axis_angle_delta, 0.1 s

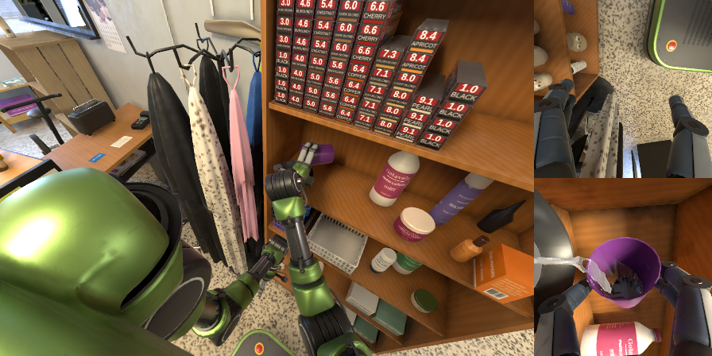R 620 228 1177, 99 10 4, -4 2 100, 63, tips 0 -39 145, 12 41 147, -12 41 147. L 364 222 604, 0 0 -100, -100 0 0, 126, tips 0 75 145, 12 -74 147, -12 -74 147. Camera 100 49 1598, 58 41 -71, 58 -82 0

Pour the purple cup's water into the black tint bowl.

right position: -0.5 0.6 0.2; rotation: -0.77 -0.62 0.14 7.1; gripper: 4.8; thumb: 0.0 1.8 -0.3; index: 0.0 -1.6 -0.2; middle: 0.0 -1.6 -0.2
left rotation: 0.66 -0.75 -0.05 0.1
